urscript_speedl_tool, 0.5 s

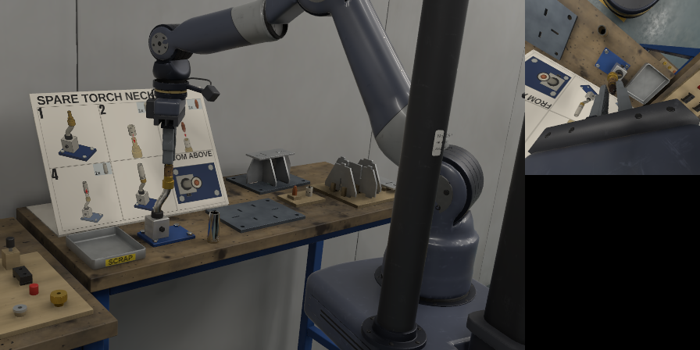R -162 338 1201, 1 100 -1, 0 -1 -100, 17. Base. Camera 513, 2 29 96, 100 -8 0

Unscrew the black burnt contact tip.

speedl(in_tool([0.000, 0.000, -0.001, 0.01, -0.01, -0.20]), a=5)
rq_move(255)
set_base([0.000, 0.000, 0.000])
